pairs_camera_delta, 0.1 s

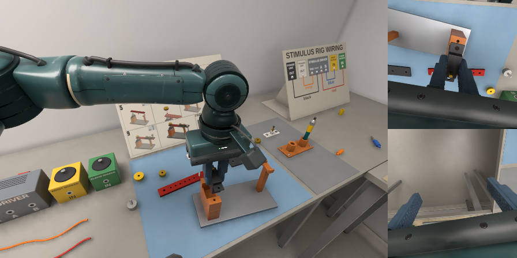R 380 113 214, 0 80 60, -51 -52 69, 110. L 43 104 386, 0 80 60, -97 16 -20, 19. Base. Head -6 37. Camera 1302, 0 -80 -60

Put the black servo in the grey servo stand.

R: position x=+0 y=+0 z=+0 | L: position x=-3 y=+4 z=+4 grip=-19 | base forward=+0 left=+0 turn_left=+0.0 | head pan=-0.1 tilt=+0.0
